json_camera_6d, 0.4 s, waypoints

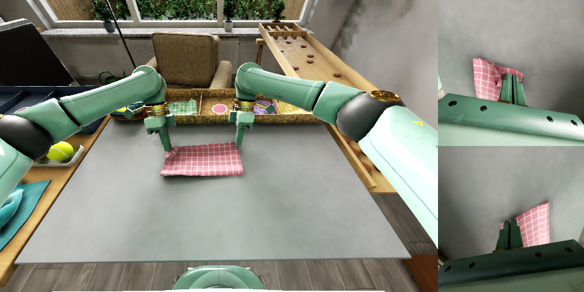R 71 -13 533, -9 88 46, 5 46 -89, 2. L -181 4 517, 9 88 46, 1 -46 89, 1. Base. Head 0 52. Camera 1205, 0 -62 -78
{"right": {"position": [0.071, -0.013, 0.533], "rotation": [0.995, 0.056, 0.081, 0.046, 0.462, -0.886], "gripper": 0.002}, "left": {"position": [-0.181, 0.004, 0.517], "rotation": [-0.996, 0.076, 0.050, 0.009, -0.464, 0.886], "gripper": 0.001}, "base": [0.000, 0.000, 0.000], "head": [-0.002, 0.901]}

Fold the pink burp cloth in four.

{"right": {"position": [0.071, -0.013, 0.532], "rotation": [0.995, 0.057, 0.081, 0.046, 0.466, -0.884], "gripper": 0.005}, "left": {"position": [-0.179, 0.002, 0.517], "rotation": [-0.973, -0.038, 0.228, 0.216, -0.500, 0.839], "gripper": 0.002}, "base": [0.000, 0.000, 0.000], "head": [-0.003, 0.900]}
